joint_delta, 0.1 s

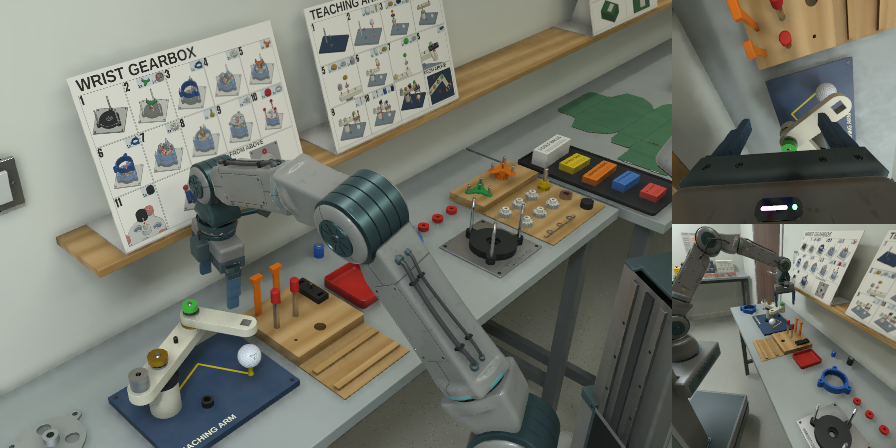R joints 36 32 -27 81 16 64 95, 405 -473 174, 5 -8 -100, -34 94 -10, 96. Torso joints 430. Base. Camera 473 632 989, -21 -82 -54, -97 25 0

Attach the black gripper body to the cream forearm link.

R581504521500495507409500 B500500500
